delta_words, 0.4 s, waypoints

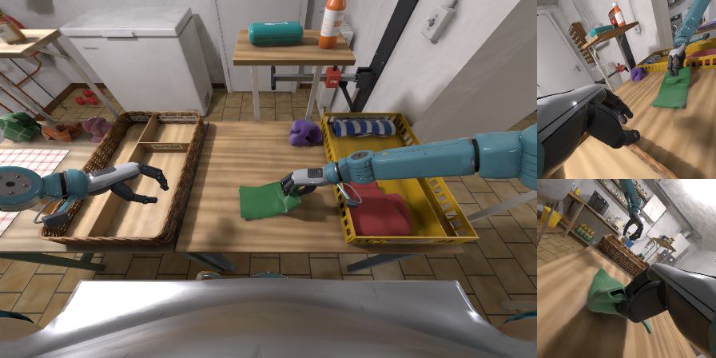R 71 511 274, -37 93 0, -92 -36 15, 4, tips 18 39 123, 20 57 124, 5 58 124. L -294 420 226, 40 92 -2, -50 20 -84, 25, tips 15 -27 124, 21 -67 126, 4 -67 126. Base. Head 0 57. Camera 582, 0 84 54, 100 0 0

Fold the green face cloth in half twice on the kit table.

R right 18 down 26 near 1 tipaway 3 tipleft 6 close 4t499510496i500494498m500498499 L down 1 tipaway 0 close 1t500499500i500500500m500501500 B500499500
